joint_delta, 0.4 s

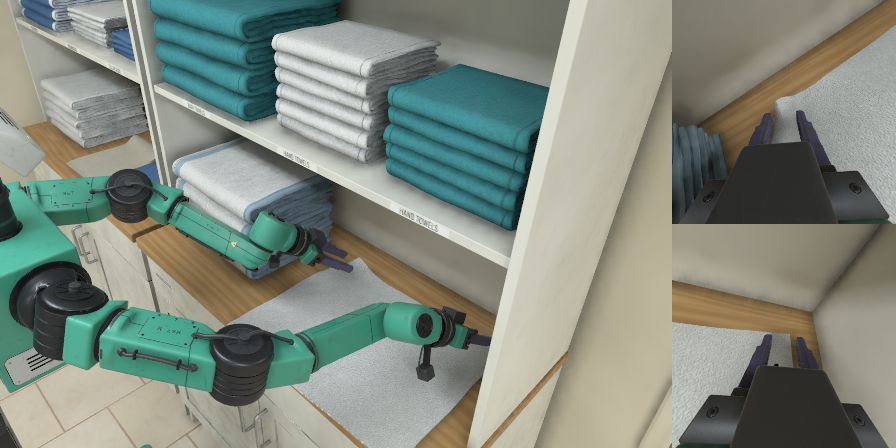R joints 70 57 -82 55 61 -24 13, 686 -532 58, 80 -20 -56, -7 -97 24, 35. L joints 89 -15 -121 51 52 -40 67, 664 -169 60, 75 -23 -62, -44 -87 -21, 35. Torso joints 678. Camera -37 -865 810, 58 60 -55, 72 -69 0

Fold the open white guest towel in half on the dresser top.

R500519505530483485526530 L514512508530499487502530
